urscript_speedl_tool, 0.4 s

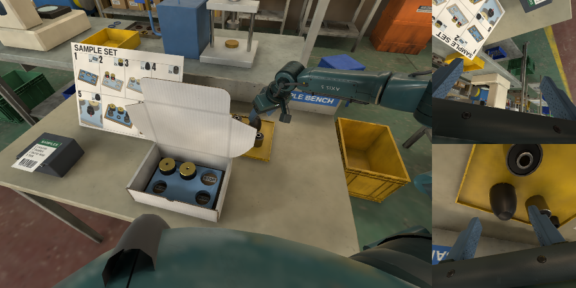R 160 466 548, -17 93 34, -90 0 -43, 67. L -410 92 353, -35 78 52, -84 -1 -55, 110. Base. Head -17 49. Camera 548, 0 75 66, 100 0 0

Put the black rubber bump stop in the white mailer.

speedl(in_tool([0.002, 0.004, 0.023, 0.00, -0.01, 0.00]), a=5) # right
rq_move(99) # right
speedl(in_tool([0.000, 0.000, 0.000, 0.00, 0.00, 0.00]), a=5) # left
rq_move(0) # left
set_base([0.000, 0.000, 0.000])
set_head([0.00, 0.00])
